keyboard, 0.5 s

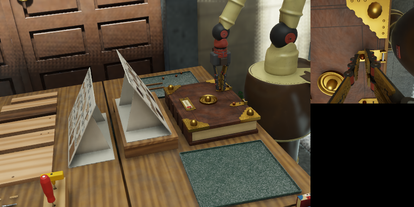R 271 748 1582, 0 100 0, 98 0 22, 12. Base. Camera 1720, -3 46 89, 100 7 0

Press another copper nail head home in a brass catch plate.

> d1 r3 x2
